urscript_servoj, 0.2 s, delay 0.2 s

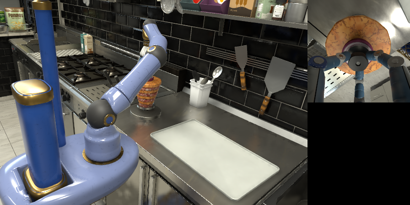R joints -3 59 86 59 -61 103 -133, 515 314 261, 0 0 -100, -96 -29 0, 34, tips 0 -26 146, 22 12 147, -20 14 147. Torso joints 592. Base. Camera -312 -729 673, 59 69 -41, 78 -63 6
servoj([-0.0471, 1.0256, 1.4987, 1.0215, -1.0605, 1.7927, -2.3261])
rq_move(194)
set_thumb([0.000, -0.026, 0.146])
set_index([0.022, 0.012, 0.147])
set_middle([-0.020, 0.014, 0.147])
set_torso([0.592])
set_base([0.000, 0.000, 0.0000])

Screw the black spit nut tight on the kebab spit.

servoj([-0.0568, 0.9631, 1.3770, 1.0206, -0.9537, 1.7350, -1.4467])
rq_move(226)
set_thumb([0.000, 0.003, 0.130])
set_index([-0.015, -0.008, 0.120])
set_middle([0.014, -0.008, 0.121])
set_base([0.000, 0.000, 0.0004])
